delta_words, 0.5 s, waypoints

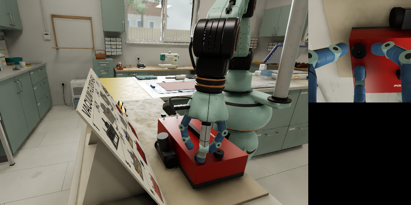R 118 235 336, 0 100 0, 24 0 97, 40, tips 0 -28 146, 24 15 147, -24 14 146. Base. Camera 353, 1 33 94, 100 -2 0

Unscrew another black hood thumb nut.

R left 1 down 16 tipaway 0 open 1t500500500i501501500m500500500 B500500500
